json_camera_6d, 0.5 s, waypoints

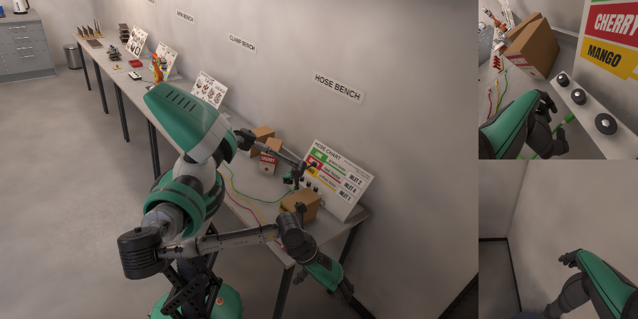R 202 318 780, -6 80 59, 97 19 -17, 96, tips 15 -12 123, 21 106 124, 4 106 125, -13 107 122, -28 104 102. L 315 160 1828, 12 85 52, 43 42 -80, 19, tips 16 -24 107, 17 -70 108, 6 -44 71, -10 -41 62, -22 -40 57. Base. Camera 1259, 6 -81 -59
{"right": {"position": [0.202, 0.318, 0.780], "rotation": [0.251, -0.561, 0.789, 0.966, 0.193, -0.170], "gripper": 0.096, "thumb": [0.015, -0.012, 0.123], "index": [0.021, 0.106, 0.124], "middle": [0.004, 0.106, 0.125], "ring": [-0.013, 0.107, 0.122], "little": [-0.028, 0.104, 0.102]}, "left": {"position": [0.315, 0.160, 1.828], "rotation": [0.895, -0.320, 0.311, 0.429, 0.424, -0.798], "gripper": 0.019, "thumb": [0.016, -0.024, 0.107], "index": [0.017, -0.070, 0.108], "middle": [0.006, -0.044, 0.071], "ring": [-0.010, -0.041, 0.062], "little": [-0.022, -0.040, 0.057]}, "base": [0.000, 0.000, 0.000]}

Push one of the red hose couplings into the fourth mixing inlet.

{"right": {"position": [0.201, 0.318, 0.780], "rotation": [0.251, -0.561, 0.789, 0.966, 0.193, -0.170], "gripper": 0.096, "thumb": [0.015, -0.012, 0.123], "index": [0.021, 0.106, 0.124], "middle": [0.004, 0.106, 0.125], "ring": [-0.013, 0.107, 0.122], "little": [-0.028, 0.104, 0.102]}, "left": {"position": [0.302, 0.150, 1.799], "rotation": [0.982, -0.190, -0.012, 0.077, 0.455, -0.887], "gripper": 0.047, "thumb": [0.016, -0.003, 0.125], "index": [0.015, -0.088, 0.125], "middle": [0.006, -0.044, 0.074], "ring": [-0.010, -0.041, 0.066], "little": [-0.022, -0.040, 0.059]}, "base": [0.000, 0.000, 0.000]}
